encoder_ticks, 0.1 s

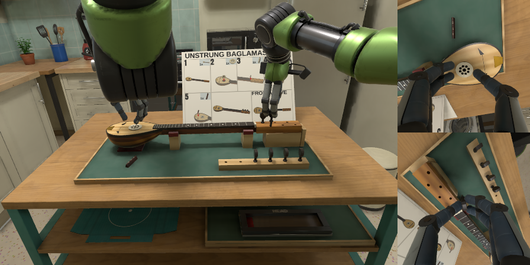R joints -28 19 81 -28 -78 -124, 575 -6 1021, -6 6 -100, -89 46 8, 3, tips 0 -10 144, 12 10 146, -12 11 146. L joints 14 20 77 -33 -74 -122, 599 411 1005, 0 0 -100, 35 94 0, 34, tips 0 26 145, 12 -25 146, -12 -25 147. Torso joints 829. Base. Camera -102 162 1289, 90 6 -44, 4 -100 -5
1732,2261,2974,1725,1156,638,3,0,-10,144,12,10,146,-12,11,146,2208,2271,2921,1669,1210,663,34,0,26,145,12,-25,146,-12,-25,147,829,0,0,2048

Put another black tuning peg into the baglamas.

1758,2266,2970,1769,1207,535,0,0,-5,142,12,5,144,-12,5,144,2208,2271,2921,1668,1210,663,34,0,26,145,12,-25,146,-12,-25,147,829,0,0,2048
